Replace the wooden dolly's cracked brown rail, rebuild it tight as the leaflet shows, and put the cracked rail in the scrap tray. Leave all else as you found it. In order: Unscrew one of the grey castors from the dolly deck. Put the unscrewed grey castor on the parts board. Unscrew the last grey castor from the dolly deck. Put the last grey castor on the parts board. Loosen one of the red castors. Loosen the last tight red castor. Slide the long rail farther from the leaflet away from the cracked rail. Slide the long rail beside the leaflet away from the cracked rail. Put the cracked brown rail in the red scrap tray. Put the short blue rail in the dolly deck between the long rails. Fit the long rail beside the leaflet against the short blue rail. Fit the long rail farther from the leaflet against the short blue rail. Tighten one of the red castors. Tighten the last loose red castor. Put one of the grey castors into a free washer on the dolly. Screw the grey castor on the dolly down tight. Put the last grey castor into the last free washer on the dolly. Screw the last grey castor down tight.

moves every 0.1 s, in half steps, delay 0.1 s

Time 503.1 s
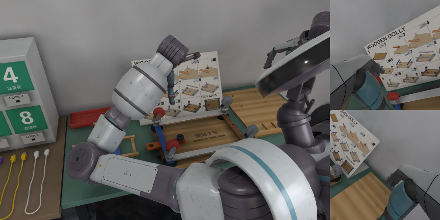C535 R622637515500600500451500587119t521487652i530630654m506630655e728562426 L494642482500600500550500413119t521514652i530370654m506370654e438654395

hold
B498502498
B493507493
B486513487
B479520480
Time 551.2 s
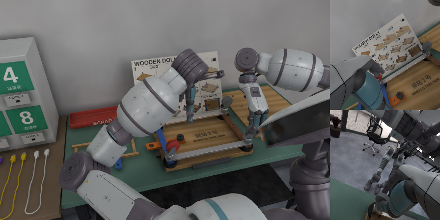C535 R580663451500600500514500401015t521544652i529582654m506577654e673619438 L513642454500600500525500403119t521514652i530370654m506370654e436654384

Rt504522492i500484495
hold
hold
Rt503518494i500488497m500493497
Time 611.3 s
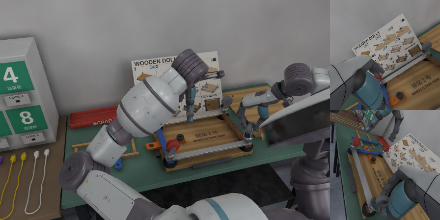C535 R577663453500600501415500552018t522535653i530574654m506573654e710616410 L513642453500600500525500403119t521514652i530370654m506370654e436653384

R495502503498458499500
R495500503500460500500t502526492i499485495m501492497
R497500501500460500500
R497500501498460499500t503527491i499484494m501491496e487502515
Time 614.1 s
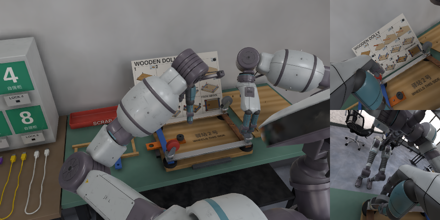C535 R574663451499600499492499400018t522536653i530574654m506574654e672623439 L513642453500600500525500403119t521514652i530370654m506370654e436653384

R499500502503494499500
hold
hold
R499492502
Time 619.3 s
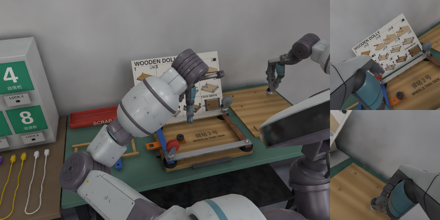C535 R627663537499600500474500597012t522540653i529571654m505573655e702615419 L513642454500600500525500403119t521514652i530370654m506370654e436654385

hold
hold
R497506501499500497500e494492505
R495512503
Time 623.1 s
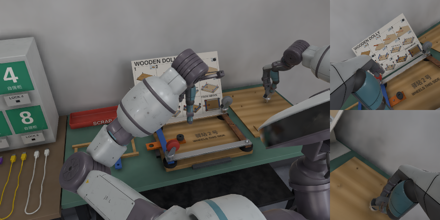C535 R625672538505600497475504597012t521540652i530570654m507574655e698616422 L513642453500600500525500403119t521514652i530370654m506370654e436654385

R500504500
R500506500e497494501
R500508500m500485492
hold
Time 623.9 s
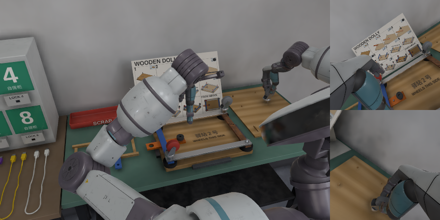C535 R625674538505600497475504597012t521540652i530570654m506574655e698616422 L513642454500600500525500403119t521514652i530370654m506370654e436653384

hold
hold
R500498500
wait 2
R501500498
R501504498
hold
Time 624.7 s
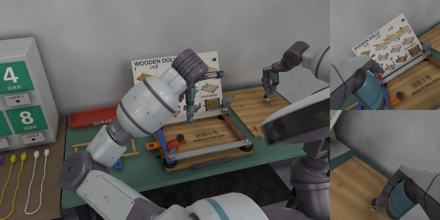C535 R625673538505600497475504597012t521540652i530571654m506574655e698616422 L513642454500600500525500403119t521514652i530370654m506370654e436653384

R500502500
hold
hold
Rt501512497i500493498m500492496
Rt499500500i500499500m500499500
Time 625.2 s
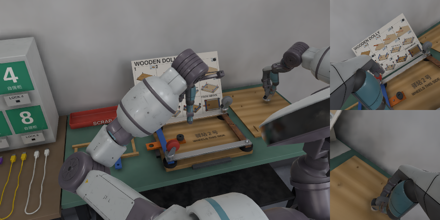C535 R625674538505600497475504597012t521540652i530571654m506574655e698616422 L513642454500600500525500403119t521514652i530370654m506370654e436653384

Rt500499500i500501500m500501500
hold
Rt500500499i500501500m500502500
Ri500501500m500502500
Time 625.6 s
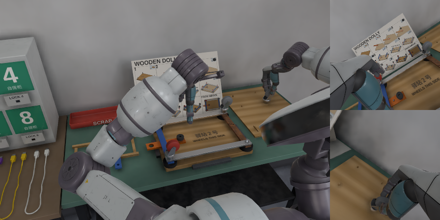C535 R625674538505600497475504597016t521537653i530573655m506575655e698616422 L513642454500600500525500403119t521514652i530370654m506370654e436653384

Rt500496500i500505500m500505500
Rt500491500i500513499m500509499
Rt500488501i500514500m500511500
Rt500488501i500514500m500512500
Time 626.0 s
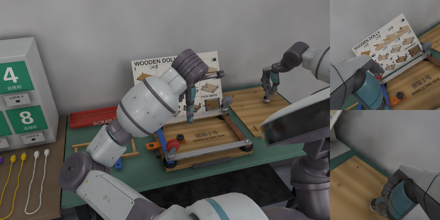C535 R625674538505600497475504597029t521532653i530581654m506582655e698616422 L513642453500600500525500403119t521514652i530370654m506370654e436653384

Rt500489501i500511501m500511500
Rt500490500i500511500m500511499
Rm500508500
Rt500497500
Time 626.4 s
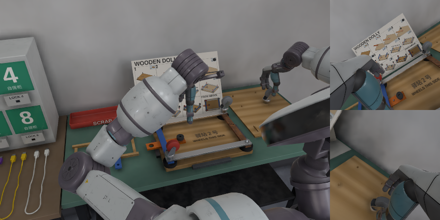C535 R625674538505600497475504597059t521518653i530597655m506597654e698616422 L513642453500600500525500403119t521514652i530370654m506370654e436653384

hold
Rt500501500
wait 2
R500494500
R500480500501500503500
R500468500503500505500
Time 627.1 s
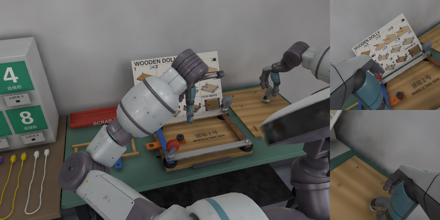C535 R625673538505600497475504597060t521518653i530598654m506598655e698616422 L513642454500600500525500403119t521514652i530370654m506370654e436653384

R502464501503500505500
R503468499503500505500
R502468501503500505500
R500476500503500505500
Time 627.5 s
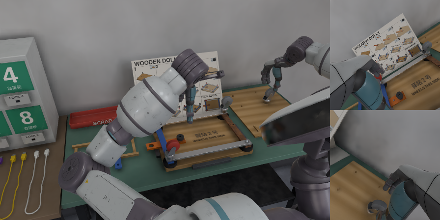C535 R625665538501600500475501597060t521518653i530598654m506598655e699615420 L513642453500600500525500403119t521514652i530370654m506370654e436653384

R500488500
hold
hold
hold
hold
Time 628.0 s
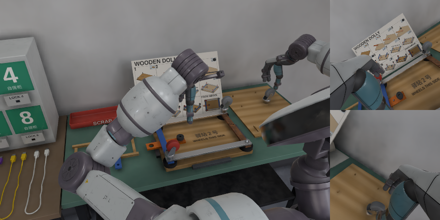C535 R625664538500600500475500597060t521518653i530598654m506598655e700615420 L513642454500600500525500403119t521514652i530370654m506370654e436653384

R492474493
R482448484e498476499 Le499500502
R470438476
R463450472
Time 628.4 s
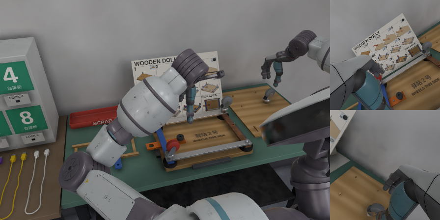C535 R622656536500600500475500597060t521518653i530598654m506598655e700612420 L513642453500600500525500403119t521514652i530370654m506370654e436653384

R453464469
R450480466
R447488462e492486504 Le498500499
R444490459
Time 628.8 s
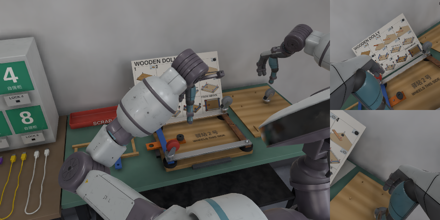C535 R612651529500600501475500597060t521518653i530598654m506598655e699609421 L513642454500600500525500403119t521514652i530370654m506370654e436653384

R442490457
R444492457
R445496460e487488508
R445498462 Le503504503
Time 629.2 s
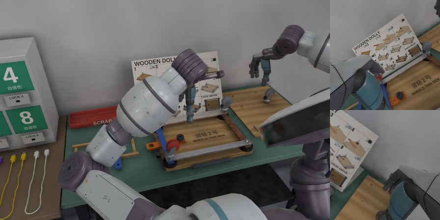C535 R601649520500600501475499597060t521518653i530598654m506598655e697607422 L513642453500600500525500403119t521514652i530370654m506370654e436653384

R443498461
R442498463e479490514
R441496467
R441500467
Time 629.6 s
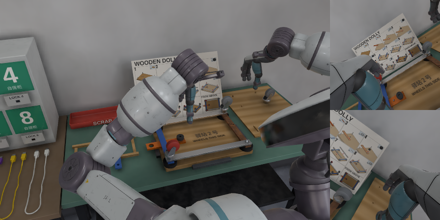C535 R589649513500600501475499597060t521518653i530598654m506598655e693605425 L513642454500600500525500403119t521514652i530370654m506370654e436653384

R442506465
R439508468e471492518
R437512474
R435514480
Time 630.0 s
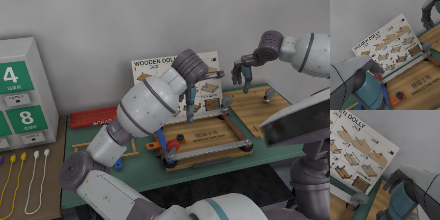C535 R576650506500600500475500597060t521518653i530598654m506598655e687604429 L513642454500600500525500403119t521514652i530370654m506370654e436654384

R435518488
R439520494e457496524
R461514498
hold
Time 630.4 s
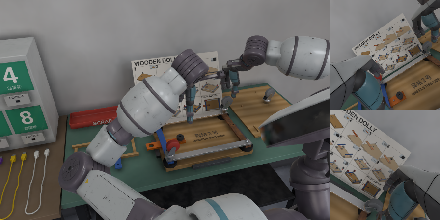C535 R565654505500600500475500597060t521518653i530598654m506598655e678604433 L513642454500600500525500403119t521514652i530370654m506370654e436653384

hold
R503500499
hold
hold
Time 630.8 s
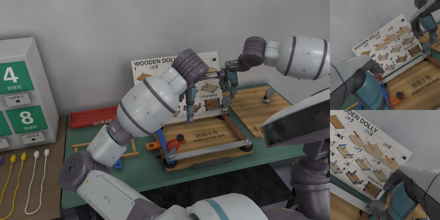C535 R565654505500600500475500597060t521518653i530598654m506598655e678604433 L513642453500600500525500403119t521514652i530370654m506370654e436653384

hold
R500502500
hold
hold
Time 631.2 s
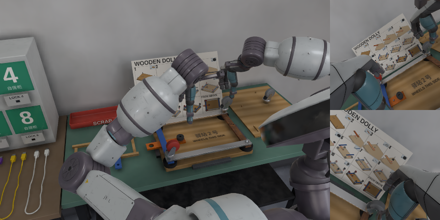C535 R565654505500600500475500597060t521518653i530598654m506598655e678604433 L513642453500600500525500403119t521514652i530370654m506370654e436654384

hold
R498510499t501504500i500497500m500496500
R498522499t501505500i500495500m500494500
R498530499
R500530500t500502500i500499500m500499500
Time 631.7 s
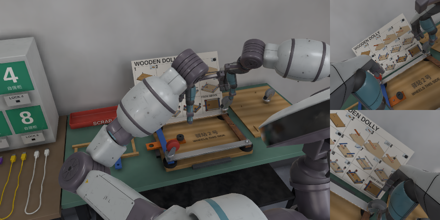C535 R564657504500600500475500597053t521521653i530595654m506594655e678605434 L513642453500600500525500403119t521514652i530370654m506370654e436653384

R501528498t500509499i500495499m500497499
R501528498t500502500i500498500m500499500
R500526500t500504500i500497500m500497500
R500528500t500497500i500501500m500501500e499508502
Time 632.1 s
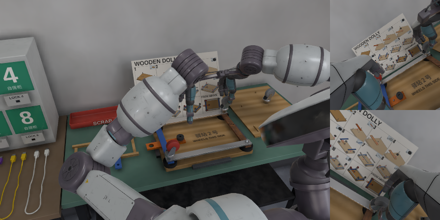C535 R564663504500600500475500597045t522526653i530591654m506592654e679608434 L513642453500600500525500403119t521514652i530370654m506370654e436653384

R498526499t500498500i500501500
R496526499m500501500
hold
R501506498
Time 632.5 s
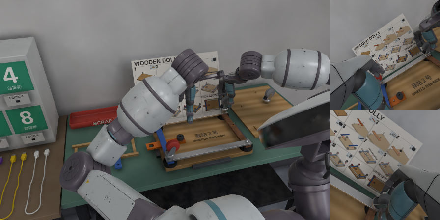C535 R564668504500600500475500597048t521524653i530592654m506592654e678610435 L513642454500600500525500403119t521514652i530370654m506370654e436654385

hold
R500502500
Rt500501500i500499500m500498500 Le496494499
Rt500505500i500496500m500495500
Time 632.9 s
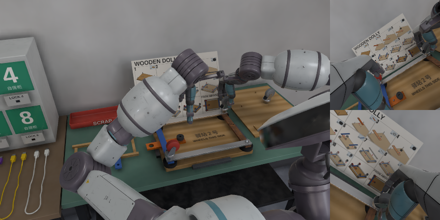C535 R564668504500600500475500597047t521524653i530592654m506592654e678610434 L513642453500600500525500403119t521514652i530370654m506370654e436654385

Rm500495500
Ri500496500m500495500
Rt500503500i500496500m500495500
Rt500503500m500495500
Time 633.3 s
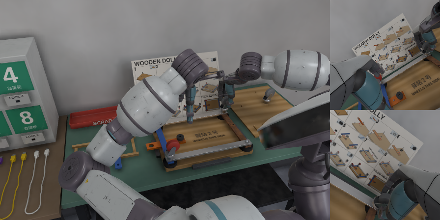C535 R564668504500600500475500597037t522529653i530587654m506586654e678610434 L513642453500600500525500403119t521514652i530370654m506370654e436653385

Rt500503500i500496500m500495500
Rt500503500i500497500m500495500
Rt500504500i500496500m500495500
Ri500497500m500495500
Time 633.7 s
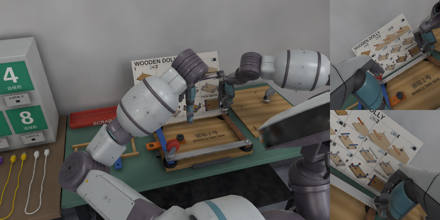C535 R564668504500600500475500597028t522533653i530583654m506580655e678610434 L513642453500600500525500403119t521514652i530370654m506370654e436653385

Rt500504500i500496500m500500499
Rt500499500i500496500m500500499
hold
Rt500504499i500499500m500498500
Rt501516496i500492497m500495498
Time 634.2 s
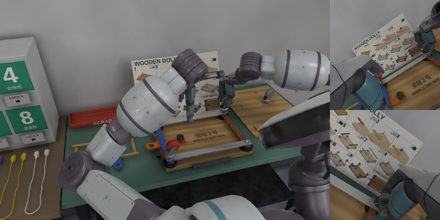C535 R564668504500600500475500597026t522534653i530580655m506580654e678610434 L513642454500600500525500403119t521514652i530370654m506370654e436654385

Rt502525493i500486495m501492497
Rt502527491i500484494m501491496
Rm501491497
Ri499484495
R500498500
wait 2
R499496502500484500500
R499496502500468500500
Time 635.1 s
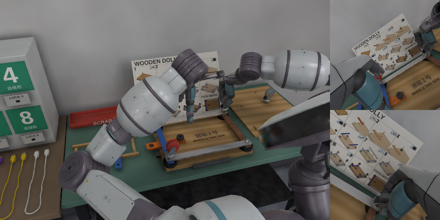C535 R564668504500600500474500597021t522537653i529579654m506579654e679611434 L513642454500600500525500403119t521514652i530370654m506370654e436654385

R501496503500460500500
R499498502499460502500e518506491
R499498504499460502500
R499498504499458502500
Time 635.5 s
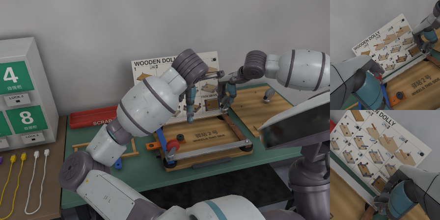C535 R564668504500600500449500586021t524537653i529579654m506577654e682612432 L513642454500600500525500403119t521514652i530370654m506370654e436654385

R499498502500458500500
R499498502500460500500
R497498501500460500500e500506500
R497498501497460501500t498523493i501485495m500494497
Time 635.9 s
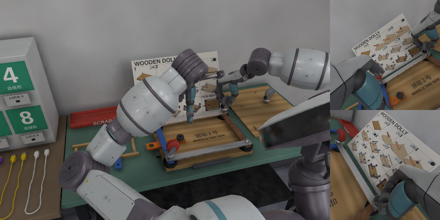C535 R564668505500600501427500568021t524537653i529579654m506577654e684615432 L513642454500600500525500403119t521514652i530370654m506370654e436653385

R497498501497460501500t498524492i500484495m500493497
R497498501500460500500t498526491i500483494
R497498501500458500500t498519494i500487496m500494498
R497498501500460500500t498520494
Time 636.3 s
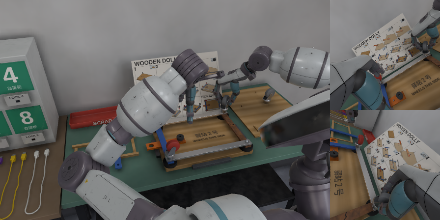C535 R563668505500600500412500548021t523537653i529579654m506578654e682617433 L513642454500600500525500403119t521514652i530370654m506370654e436653384

R499498502498460499500t498523493i500485495m501493497
R500498500498460499500t498520494i500487496e477510514
R500498500498460499500t498523493i499485495
R500498500500460500500t499525491i499483494m500491496
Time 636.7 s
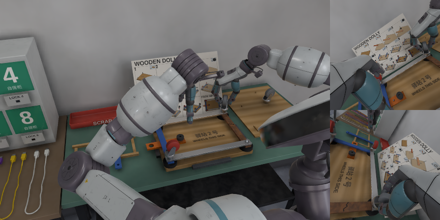C535 R563668505499600500402499521021t522537653i530579654m506578654e679621435 L513642453500600500525500403119t521514652i530370654m506370654e436653384

R500498500501460498500
R499498502501460498500
R499498502499460497500
R499496502499462497500e461502517
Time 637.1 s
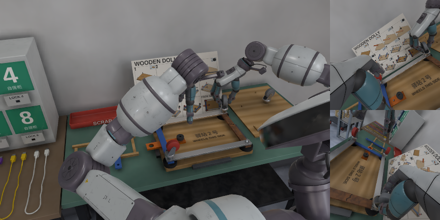C535 R563668505499600500400499493021t522537653i529579654m506578654e673624438 L513642453500600500525500403119t521514652i530370654m506370654e436653385

R499498502499476497500
R501498503501490498500
hold
hold
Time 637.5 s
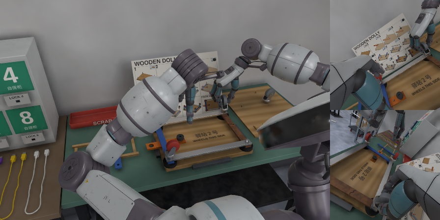C535 R562668505499600500403499475021t522537653i529579654m506578654e668625441 L513642454500600500525500403119t521514652i530370654m506370654e436654385

Rt499519494i500487496m501493497
Rt500506498i500496499m500498499
Rt500499500i500501500m500501500
R502498501
R502498501t500499500
Ri500500499m500501500
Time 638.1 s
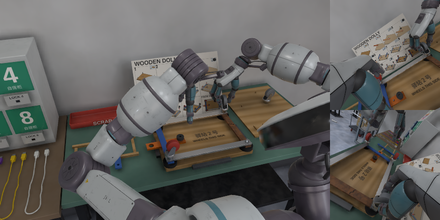C535 R562668505500600500403500475025t522535653i530582655m506580654e668625441 L513642454500600500525500403119t521514652i530370654m506370654e436654385

Rt500497500i500502500m500502500
Rt499493500i500507500m500508500
Rt499490500i500512500m500511499
Rt499489500i500512500m500512500
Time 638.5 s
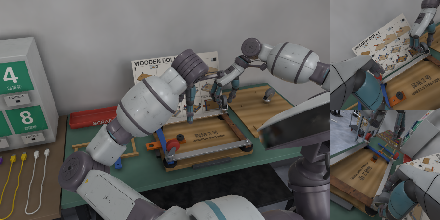C535 R563668505500600500403500475038t522529653i530588654m506587654e668625441 L513642454500600500525500403119t521514652i530370654m506370654e436654385

Rt500488500i500511500m500511500
Rt500488500i500510500m500511500
Rt500488500i500511500m500511500
Rt500491500m500509500
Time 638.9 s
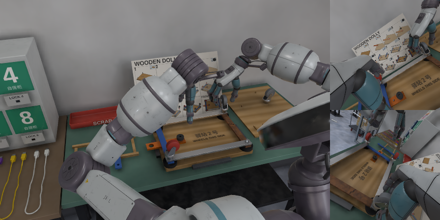C535 R563668505500600500403500475062t521517653i530600654m505600654e668625441 L513642453500600500525500403119t521514652i530370654m506370654e436654385

Rm500505500
hold
hold
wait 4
R500494500
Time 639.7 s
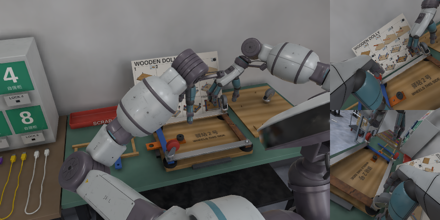C535 R563668505500600500403500475076t521510653i530606654m505606654e668625441 L513642453500600500525500403119t521514652i530370654m506370654e436654385

R498490499
R494484500
R487484500
R480484504
